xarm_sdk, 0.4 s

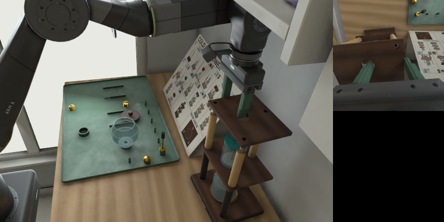R 714 0 321, 0 0 -100, -10 100 0, 69. Base. Camera 416 -498 734, 19 76 -62, 97 -22 3
arm.set_servo_cartesian([713.6, 0.5, 320.9, 179.9, 0.1, -174.3])
arm.set_gripper_position(531)
base.move(0.0, 0.0, 0.0)

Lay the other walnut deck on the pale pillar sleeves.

arm.set_servo_cartesian([713.5, -0.6, 317.3, 179.9, 0.4, -174.3])
arm.set_gripper_position(454)
